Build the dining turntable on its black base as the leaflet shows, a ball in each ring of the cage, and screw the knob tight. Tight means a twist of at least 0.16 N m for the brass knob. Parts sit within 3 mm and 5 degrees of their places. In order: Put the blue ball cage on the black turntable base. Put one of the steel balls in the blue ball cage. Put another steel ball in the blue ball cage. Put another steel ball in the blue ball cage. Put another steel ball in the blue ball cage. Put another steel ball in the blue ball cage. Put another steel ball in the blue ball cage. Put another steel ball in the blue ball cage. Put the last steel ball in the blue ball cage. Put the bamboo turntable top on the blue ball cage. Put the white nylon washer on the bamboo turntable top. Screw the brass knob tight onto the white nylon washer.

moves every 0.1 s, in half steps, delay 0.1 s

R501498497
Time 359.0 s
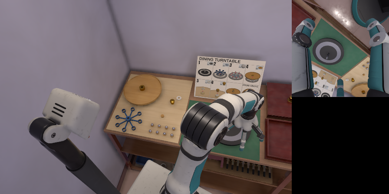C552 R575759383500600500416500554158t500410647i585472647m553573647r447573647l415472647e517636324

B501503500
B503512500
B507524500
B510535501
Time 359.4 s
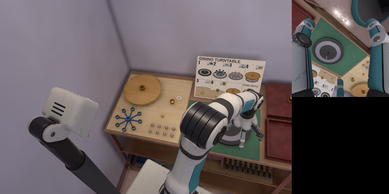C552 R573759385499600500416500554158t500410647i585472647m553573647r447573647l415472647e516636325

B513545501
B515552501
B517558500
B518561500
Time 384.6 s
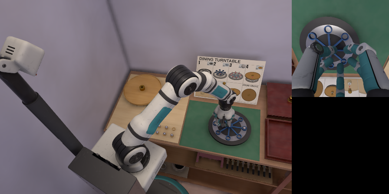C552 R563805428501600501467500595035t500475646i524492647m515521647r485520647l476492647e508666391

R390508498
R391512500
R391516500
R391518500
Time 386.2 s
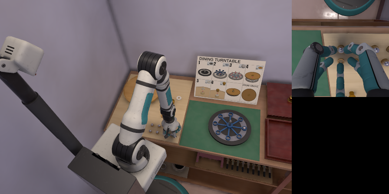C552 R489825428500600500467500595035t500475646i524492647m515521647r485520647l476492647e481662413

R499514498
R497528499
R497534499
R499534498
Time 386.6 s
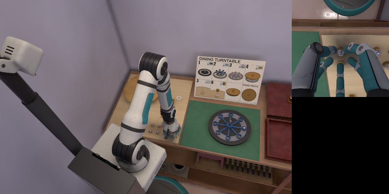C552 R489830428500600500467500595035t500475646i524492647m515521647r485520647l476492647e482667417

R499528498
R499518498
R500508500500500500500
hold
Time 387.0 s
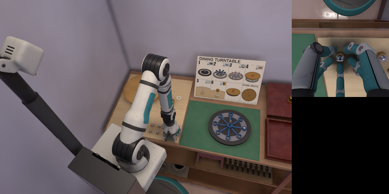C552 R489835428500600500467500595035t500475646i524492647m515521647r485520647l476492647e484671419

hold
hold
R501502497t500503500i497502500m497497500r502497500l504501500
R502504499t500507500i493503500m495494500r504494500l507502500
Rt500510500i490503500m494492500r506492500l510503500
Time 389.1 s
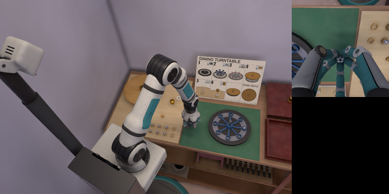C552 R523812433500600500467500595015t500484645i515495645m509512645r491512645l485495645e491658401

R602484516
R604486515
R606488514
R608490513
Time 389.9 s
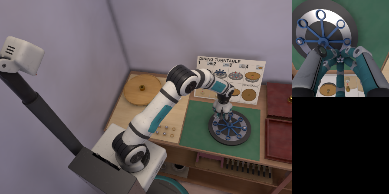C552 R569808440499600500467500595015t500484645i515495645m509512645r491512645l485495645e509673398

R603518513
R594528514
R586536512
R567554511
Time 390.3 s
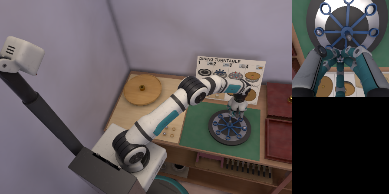C552 R591814444499600500467500595015t500484645i515495645m509512645r491512645l485495645e518691398

R549568508
R526566505
R509552504
R501528502
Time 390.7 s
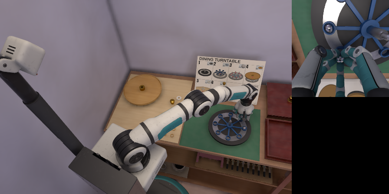C552 R601829445499600500467500595015t500484645i515495645m509512645r491512645l485495645e523718399

hold
hold
hold
R497498499
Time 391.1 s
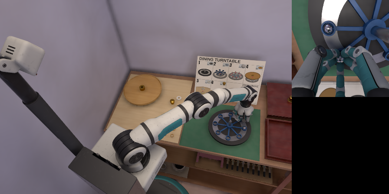C552 R601830445500600500467500595015t500484645i515495645m509512645r491512645l485495645e523719399

R496498500
hold
R496498500
hold
hold
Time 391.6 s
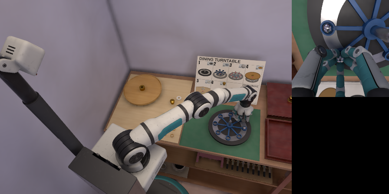C552 R601830446500600500467500595015t500484645i515495645m509512645r491512645l485495645e523719399

hold
Rt500504498i495501497m496495497r503495497l506502497
R499500498t500501500i499500500m499499500r501499500l501500500
Rt500499500i501500500m500501500r500501500l499500500
Rm501501500r500501500
Rt500499499i501500500r500501499l499500499
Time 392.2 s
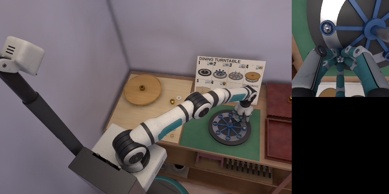C552 R601830446500600500467500595018t500482646i516494645m510513646r490513646l484495646e523719399

R497496499i502500500m501501499r499501499
R497478499t500496500i505498501m502503500r497503500l496498500
R496456498t500494501i508498501m504505501r496505501l494498501
R483432499i506498501m504505501r496505501l494498501
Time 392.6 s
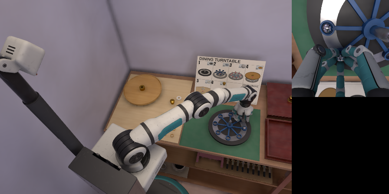C552 R601829446500600500467500595021t500481645i518494645m511514645r489515645l483494645e523718399

R465418500t500496501m503504501r497504501
R440418501
R418430500l499500500
R404450499m500501500l499500500
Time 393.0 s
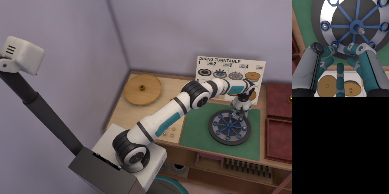C552 R594813446500600500468500595033t500475647i524492646m515519646r486520646l477492646e520696399

R400468499
R397480499
R397486499
R394492498
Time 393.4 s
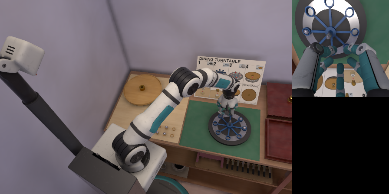C552 R572805446501600500467500595034t500475647i524492646m515520646r485520646l476492646e510676400

R392496499
R394502498
R396508494
R396512494
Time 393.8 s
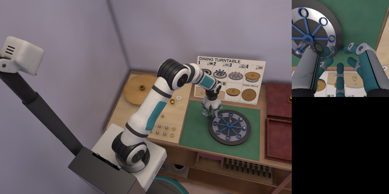C552 R549805446501600500467500595034t500475647i524492646m515520646r485520646l476492646e499665401

R395514495
R397518496
R400522497
R398526498
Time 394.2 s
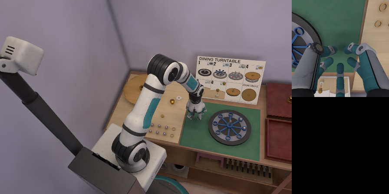C552 R527808445501600500467500595034t500475647i524492646m515520646r485520646l476492646e490659403

R395528500
R394530498
R396534494
R401534494
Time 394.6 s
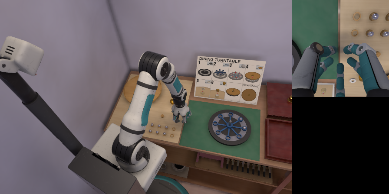C552 R504815445500600500468500595034t500475647i524492646m515520646r485520646l476492646e482659410

R408534494
R429534494
R452530494
R478518494
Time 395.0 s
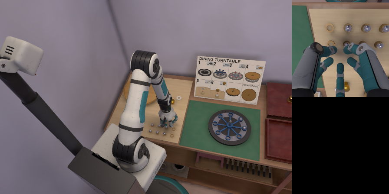C552 R484823444501600500467500595034t500475647i524492646m515520646r485520646l476492646e473663417

R493504497
hold
R501498497
hold
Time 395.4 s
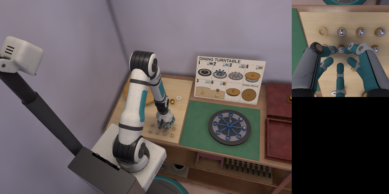C552 R481825444500600500468500595034t500475647i524492646m515520646r485520646l476492646e472664419

hold
R503498498
hold
R502500496
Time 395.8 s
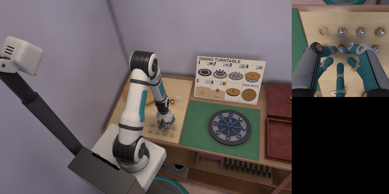C552 R482825444500600500467500595034t500475647i524492646m515520646r485520646l476492646e472664419

hold
R501498497
hold
R499506498
R497522499
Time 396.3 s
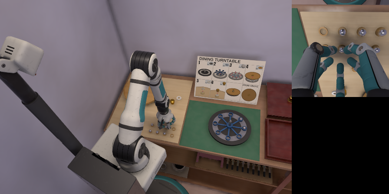C552 R482825444500600500467500595034t500475647i524492646m515520646r485520646l476492646e472664419

R496534500
R497536499
R499530498
R498524497
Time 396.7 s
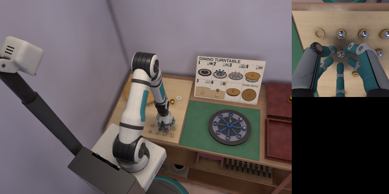C552 R481832444500600500467500595034t500475647i524492646m515520646r485520646l476492646e473670423

R499516498
R500506500
hold
hold
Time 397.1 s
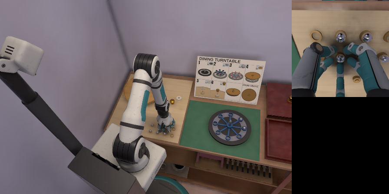C552 R481836444500600500467500595034t500475647i524492646m515520646r485520646l476492646e474673425

Rt500502500i499500500m500499500r501499500l501500500
R499502498t500505500i496501500m498496500r503497500l504501500
Rt500509500i492503500m495494500r505494500l508502500
Rt500510500i490503500m494492500r506492500l510503500
Rt500503498i496501498m497497498r502496498l504502498
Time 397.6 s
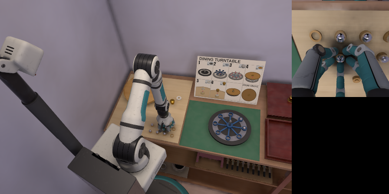C552 R481836444500600500467500595024t500481647i519494647m512516646r488516646l481493647e473673425

Rt500506497i492503496m495493496r505492496l509503496
Rt500508495i489504493m493491493r507490493l510504493
R501496497i490503495m494492495r506492495l510503495
R502480499t500507497
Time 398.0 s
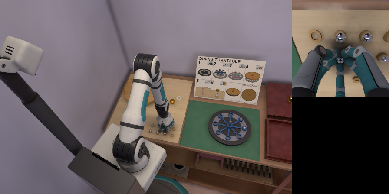C552 R481836444500600500467500595015t500484645i515495645m509513645r491513645l485495645e473673425

R506462499
R523444496
R544438488
R570446481
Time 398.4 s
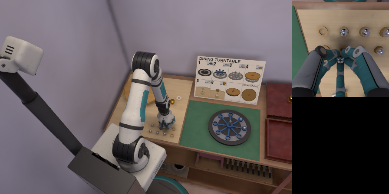C552 R484827444500600500467500595015t500484646i515495645m509513645r491513645l485495645e474667421

R589460477
R599470474
R598474470
R602478467
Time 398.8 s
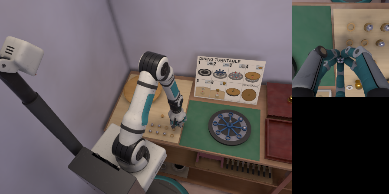C552 R503819439500600500467500595015t500484646i515495645m509513645r491513645l485495645e483661411

R602482465
R603486466
R603486469
R598488472
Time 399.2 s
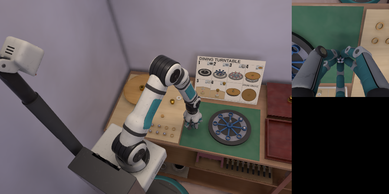C552 R528815432499600500467499595015t500484646i515495645m509513645r491513645l485495645e496661400

R591490474
R594492474
R600494476
R602498472
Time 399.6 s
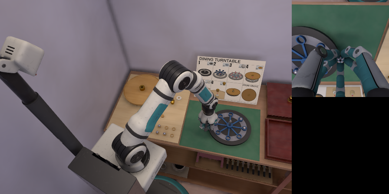C552 R547813427499600500467500595015t500484646i515495645m509513645r491513645l485495645e503664395

R600504469
R600506469
R600510468
R598518470
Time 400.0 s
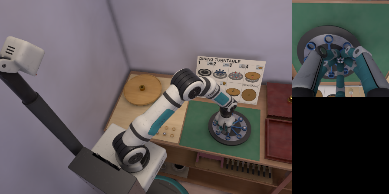C552 R569815421499600500467500595015t500484646i515495645m509513645r491513645l485495645e512671390

R591528474
R577544480
R557554487
R528552493
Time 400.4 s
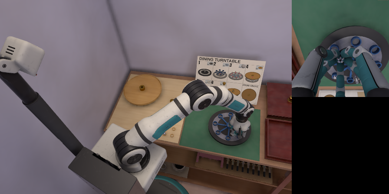C552 R589825415499600500467500595015t500484646i515495645m509513645r491513645l485495645e524689387

R503540498
R496520500
hold
hold
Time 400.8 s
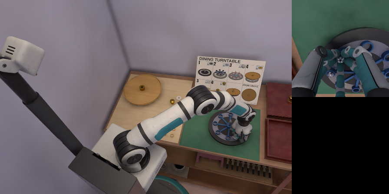C552 R590830415500600500467500595015t500484646i515495645m509513645r491513645l485495645e525694387

Rt500507496i492503496m496493496r506492495l509502495
hold
hold
R496498500
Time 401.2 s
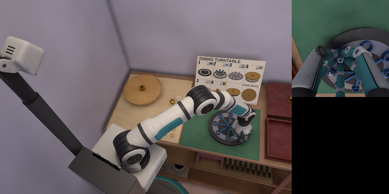C552 R590830415500600500467500595015t500485645i515495645m510513645r491513645l485495645e525694387

hold
R496498500
hold
hold
hold
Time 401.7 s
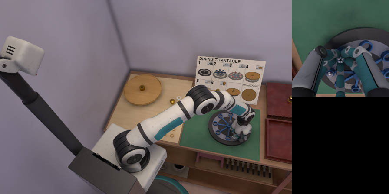C552 R590830415500600500467500595015t500485645i515495645m510513645r491513645l485495645e525693387

Rt500503498i496501498m497496498r503496498l504501498
R500498500t500501500i499500500m500499500r500499500l501500500
Rt500499500i501500500m500501500r500501500l499500500
Rm500501500r499501500
Rt500499499i501500499m500501499l499500499
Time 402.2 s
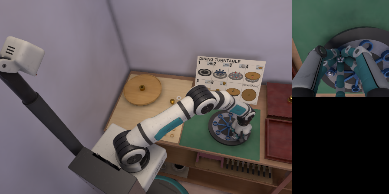C552 R590830415500600500467500595018t500483646i516494646m511514646r491514646l484494645e525694387

R497496499m501501500r499501500l499500500
R497478499t500495500i505498500m503504500r497505500l495498500
R493458500t500493501i506498501m504506501r495506501l493498501
R470444504i506498501
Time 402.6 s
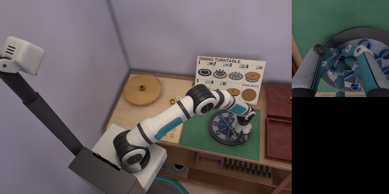C552 R590827416500600500467500595024t500480645i519494645m512516645r489516645l482494645e525692387

R443444510i504499501
R420456515l498500501
R404472515t500499500
R396482513
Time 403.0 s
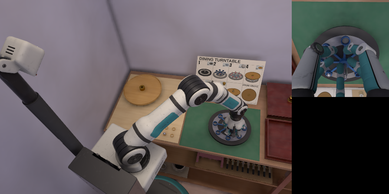C552 R577817418500600500467500595034t500475646i523492646m515520646r485520646l477492646e518679388

R393486512
R392490513
R391494516
R392498513
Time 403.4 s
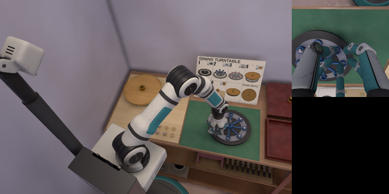C552 R553815421501600500467500595034t500475646i524492646m515520646r485520646l476492647e509667391

R392500511
R396502513
R397504515
R399506514
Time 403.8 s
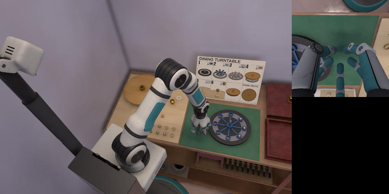C552 R527816425501600500467500595034t500475646i524492646m515520646r485520646l476492647e497660398

R399508511
R399508511
R396508513
R393510512
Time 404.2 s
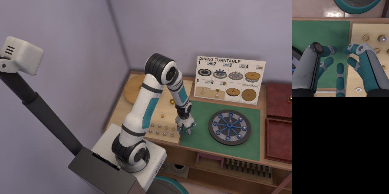C552 R508817427501600500467500595034t500475646i524492646m515520646r485520646l476492647e489658403

R395516511
R399520511
R408522513
R427524513
